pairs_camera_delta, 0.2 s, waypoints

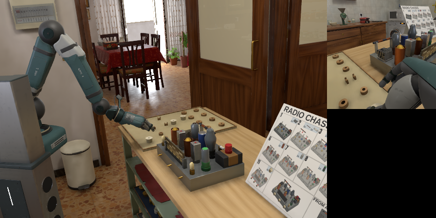R -75 90 1390, 49 49 72, 79 11 -61, 29, tips 15 17 124, 15 77 125, 6 44 74. Base. Camera 1422, -8 -94 -32

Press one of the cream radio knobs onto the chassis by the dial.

position x=+3 y=+20 z=+11 rotation rx=+3.8 ry=+2.1 rz=-0.9 grip=+1 thumb thumb_x=+0 thumb_y=+0 thumb_z=+0 index index_x=+0 index_y=+0 index_z=+0 middle middle_x=+0 middle_y=+0 middle_z=+0 | base forward=+0 left=+0 turn_left=+0.0
